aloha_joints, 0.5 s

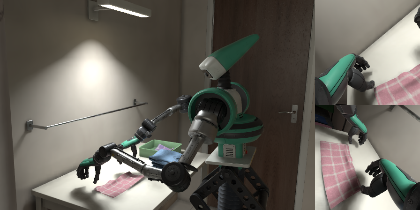R joints 85 17 -102 93 44 -47 60, 492 118 895, 6 8 -100, 79 60 9, 44, tips 15 17 124, 21 76 125, 4 76 125, -13 77 122, -27 78 109. L joints 16 38 -7 96 41 -54 0, 565 319 868, 18 -6 -98, -97 16 -19, 44, tips 15 -17 124, 21 -76 126, 4 -76 125, -12 -77 122, -27 -79 109. Torso joints 295. Base. Camera -242 1321 1414, 42 -90 -15, -91 -42 1
[0.278, 0.657, -0.118, 1.674, 0.724, -0.950, -0.008, 0.46, 0.015, -0.017, 0.124, 0.021, -0.076, 0.126, 0.004, -0.076, 0.125, -0.012, -0.077, 0.122, -0.027, -0.079, 0.109, 1.483, 0.290, -1.780, 1.621, 0.770, -0.818, 1.048, 0.46, 0.015, 0.017, 0.124, 0.021, 0.076, 0.125, 0.004, 0.076, 0.125, -0.013, 0.077, 0.122, -0.027, 0.078, 0.109, 0.295, 0.000, 0.000, 0.000]

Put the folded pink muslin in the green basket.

[0.254, 0.714, -0.099, 1.690, 0.883, -0.953, -0.142, 0.46, 0.015, -0.017, 0.124, 0.021, -0.076, 0.126, 0.004, -0.076, 0.125, -0.012, -0.077, 0.122, -0.028, -0.078, 0.109, 1.496, 0.287, -1.786, 1.599, 0.839, -0.777, 0.957, 0.46, 0.015, 0.018, 0.124, 0.021, 0.076, 0.125, 0.004, 0.076, 0.125, -0.012, 0.077, 0.121, -0.027, 0.079, 0.109, 0.295, 0.000, 0.000, 0.000]
